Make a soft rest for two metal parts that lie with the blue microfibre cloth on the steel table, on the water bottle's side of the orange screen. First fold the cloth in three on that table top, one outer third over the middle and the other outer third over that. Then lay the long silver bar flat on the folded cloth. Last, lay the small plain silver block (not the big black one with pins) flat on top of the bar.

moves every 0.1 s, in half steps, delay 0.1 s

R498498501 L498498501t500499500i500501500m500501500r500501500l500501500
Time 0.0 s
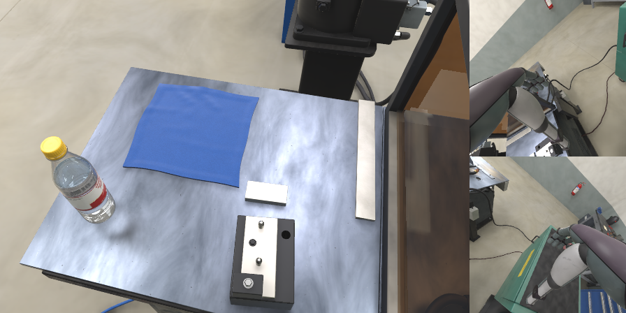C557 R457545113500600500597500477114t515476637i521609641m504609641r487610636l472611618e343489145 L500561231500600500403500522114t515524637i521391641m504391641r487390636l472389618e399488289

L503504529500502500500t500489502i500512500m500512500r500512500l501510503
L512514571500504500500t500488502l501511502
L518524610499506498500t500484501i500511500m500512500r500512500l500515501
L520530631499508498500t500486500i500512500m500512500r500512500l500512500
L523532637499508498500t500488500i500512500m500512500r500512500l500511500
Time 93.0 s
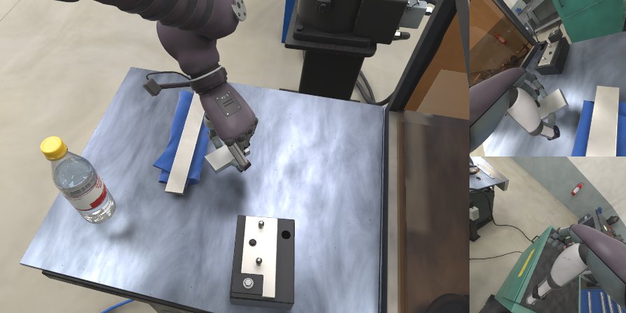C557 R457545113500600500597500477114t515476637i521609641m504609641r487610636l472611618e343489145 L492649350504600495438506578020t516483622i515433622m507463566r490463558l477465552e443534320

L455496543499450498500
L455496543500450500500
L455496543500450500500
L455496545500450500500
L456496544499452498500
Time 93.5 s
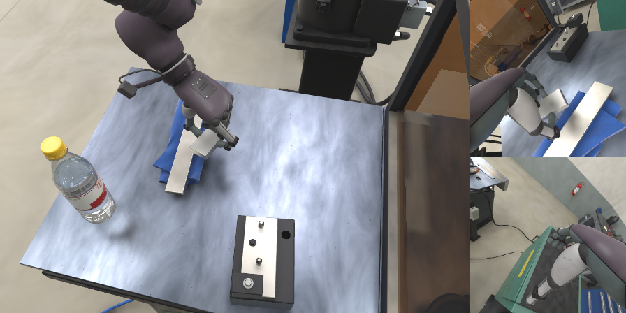C557 R457545113500600500597500477114t515476637i521609641m504609641r487610636l472611618e343489145 L483649359505600496414506551020t516483622i515433622m507463566r490463558l477465552e436529323

L458498543499452498500
L459502539499456498500t499490498
L461510535500460500500
L467516530500468500500
L472524526502474499500
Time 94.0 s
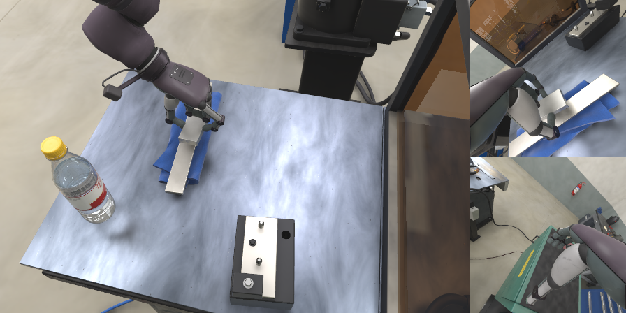C557 R457545113500600500597500477114t515476637i521609641m504609641r487610636l472611618e343489145 L474650368507600497402507520020t515483622i515433622m507463566r490463558l477465552e430527326

L481524518502484499500
L488522510
L495518504
L497516500
L499512498
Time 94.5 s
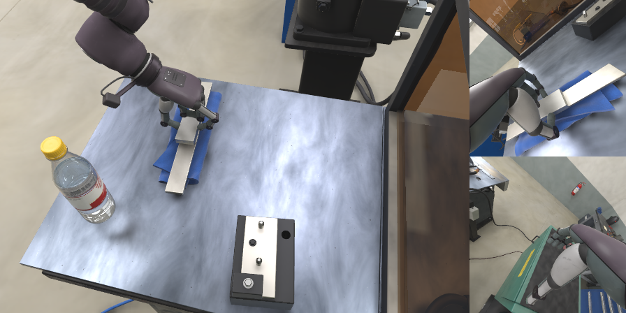C557 R457545113500600500597500477114t515476637i521609641m504609641r487610636l472611618e343489145 L472655371507600498401508513020t515483622i515433622m507463566r490463558l477465552e429529328

L499504498500500500500
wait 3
Lt500495499i501505498
Lt500500501i500501500
Lt500502500i500498500
Lt501504500i500496500
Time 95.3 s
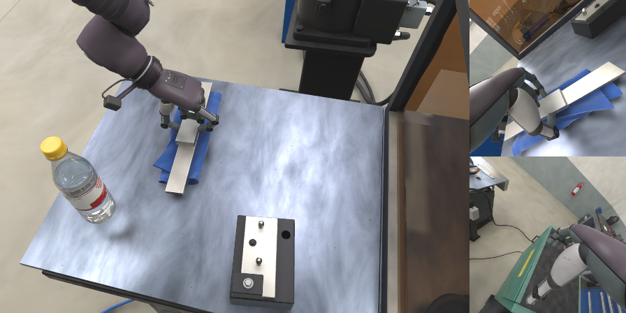C557 R457545113500600500597500477114t515476637i521609641m504609641r487610636l472611618e343489145 L472656371507600498401507513021t514484622i515433623m507463566r490463558l477465552e429530329

Lt500505501i500495500
hold
Lt500501500m500502506r500502505l501502505
Lt500500499i500499500m500501507r501504508
Lt500500499m500501507r501504508l501502506
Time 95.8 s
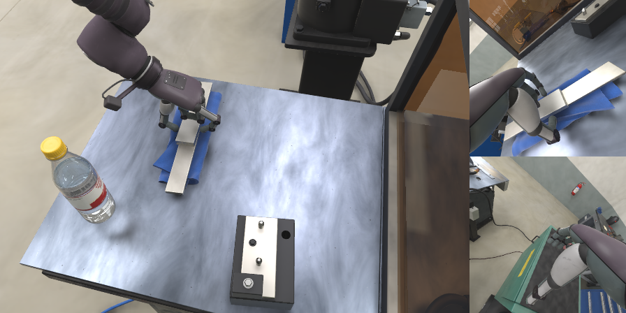C557 R457545113500600500597500477114t515476637i521609641m504609641r487610636l472611618e343489145 L472656371507600498401507513029t515489623i515427623m507463567r490464559l477465553e429530329

Lm500500507r501502506l500501506
L499490498m500501506r500501504l500501505
L499480498m500501505r500500503l500501503
L499462498
L499440498m500500501
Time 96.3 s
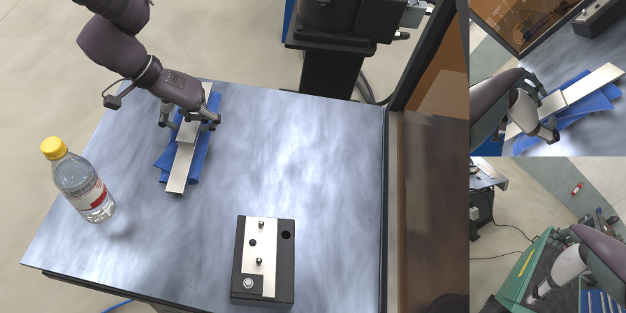C557 R457545113500600500597500477114t515476637i521609641m504609641r487610636l472611618e343489145 L472654371507600498401507513028t515489622i515427623m507465579r491468569l478468562e429529328

L500422497t500505509i500489517
L505412491t500514517i500488517
L518408478t500513515
L532406458t500510508i500494503
L550404441t501502501
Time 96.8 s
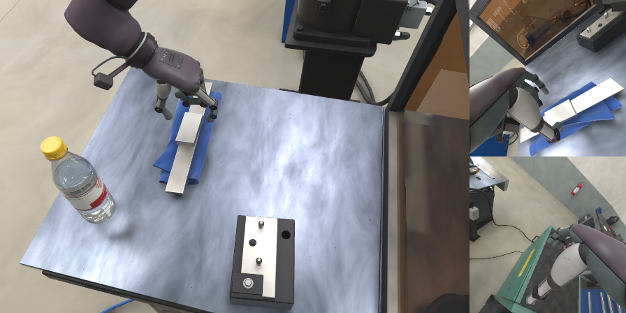C557 R457545113500600500597500477114t515476637i521609641m504609641r487610636l472611618e343489145 L474639369507600498401508513048t515503639i515415640m507465580r491468570l478468562e425517321

L558404429t502502501
L562406425t501502500
L563408422t499502500
L564410424
L563410422t499500500
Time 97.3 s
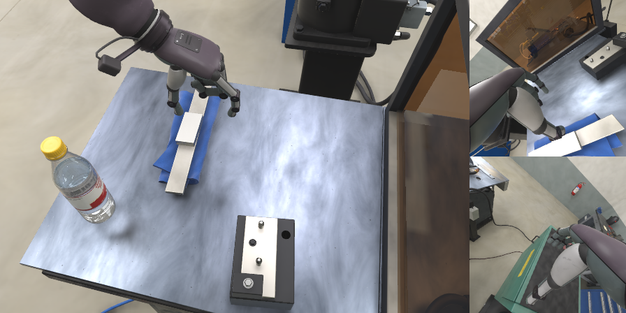C557 R457545113500600500597500477114t515476637i521609641m504609641r487610636l472611618e343489145 L486620355507600498401507513053t516506640i515411641m507465580r491468570l478468562e420503308

L551424437
L532450460
hold
L503492495
hold
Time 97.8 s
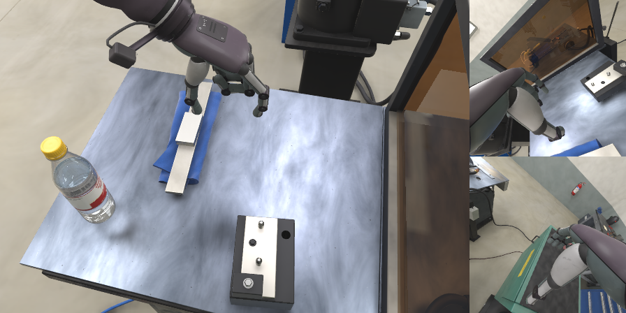C557 R457545113500600500597500477114t515476637i521609641m504609641r487610636l472611618e343489145 L494609345507600498401507513053t515506640i515411641m507465580r491468570l478468562e417499303

L499498498
hold
hold
hold
hold
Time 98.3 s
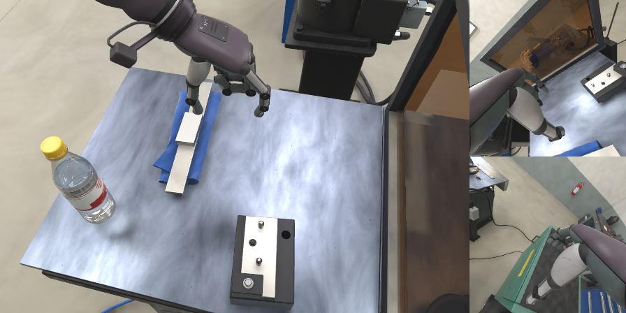C557 R457545113500600500597500477114t515476637i521609641m504609641r487610636l472611618e343489145 L494608345507600498401507513053t515506640i515411641m507465580r491468570l478468562e417498303

hold
hold
hold
hold
hold
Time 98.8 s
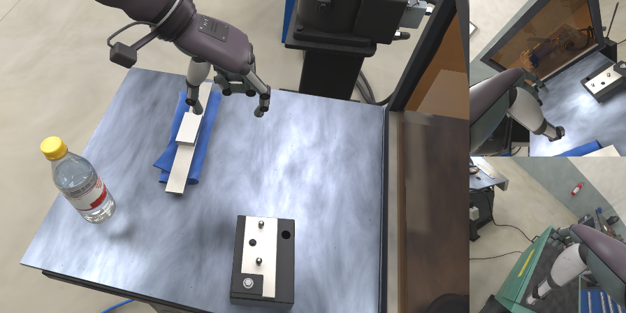C557 R457545113500600500597500477114t515476637i521609641m504609641r487610636l472611618e343489145 L494608345507600498401507513053t515506640i515411641m507465580r491468570l478468562e417498303

done
